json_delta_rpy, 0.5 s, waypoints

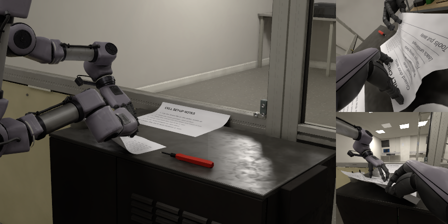R 437 -113 62, 34 68 -65, 92 -8 39, 12, tips 21 39 125, 21 53 123, 5 80 125, -14 80 122, -35 80 110. L 583 17 13, -1 -2 -100, 14 99 -2, 96, tips 12 10 123, 26 -104 125, 5 -106 125, -16 -104 122, -39 -100 105. Base. Camera -658 -1195 515, 76 60 -25, 63 -78 1

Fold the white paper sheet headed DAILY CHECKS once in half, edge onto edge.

{"right": {"position": {"x": -0.8, "y": -0.2, "z": -0.8}, "rotation": {"roll": 0.1, "pitch": -0.7, "yaw": 0.1}, "grip": 0.00, "thumb": {"thumb_x": 1.0, "thumb_y": 6.9, "thumb_z": -2.2}, "index": {"index_x": -0.6, "index_y": -6.9, "index_z": -3.4}, "middle": {"middle_x": 0.0, "middle_y": 0.3, "middle_z": -0.1}, "ring": {"ring_x": -0.4, "ring_y": 0.6, "ring_z": 0.0}, "little": {"little_x": 0.0, "little_y": 0.1, "little_z": 0.0}}, "left": {"position": {"x": -0.8, "y": 0.3, "z": -1.9}, "rotation": {"roll": 0.2, "pitch": 0.0, "yaw": 0.0}, "thumb": {"thumb_x": 0.2, "thumb_y": -0.1, "thumb_z": 0.0}, "index": {"index_x": -0.2, "index_y": 0.0, "index_z": 0.1}, "middle": {"middle_x": 0.0, "middle_y": 1.1, "middle_z": 0.0}, "ring": {"ring_x": 0.4, "ring_y": 0.1, "ring_z": 0.0}, "little": {"little_x": -0.5, "little_y": -2.2, "little_z": -0.9}}}
